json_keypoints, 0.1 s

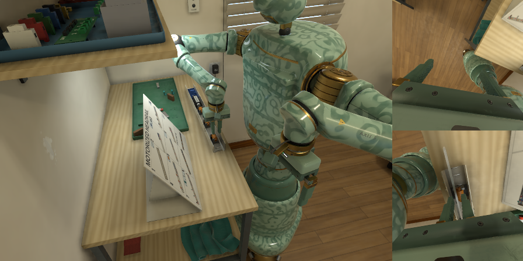R 280 -94 68, 1 1 -100, 99 -15 1, 18. L 310 385 247, 0 1 -100, 0 -100 -1, 110. Base. Camera 641 679 735, -26 -75 -61, -93 37 -6
{"right": {"points": [278.1, -94.6, 187.6, 260.8, -90.9, 67.4, 298.4, -96.5, 67.8]}, "left": {"points": [310.2, 383.8, 367.3, 310.3, 319.6, 246.8, 310.3, 449.6, 247.7]}, "base": [0.0, 0.0, 0.000]}

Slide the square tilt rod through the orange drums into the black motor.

{"right": {"points": [271.2, -129.5, 186.9, 251.6, -125.7, 66.8, 292.7, -132.2, 67.1]}, "left": {"points": [310.3, 383.8, 367.1, 310.3, 319.8, 246.6, 310.3, 449.8, 247.7]}, "base": [0.0, 0.1, 0.000]}
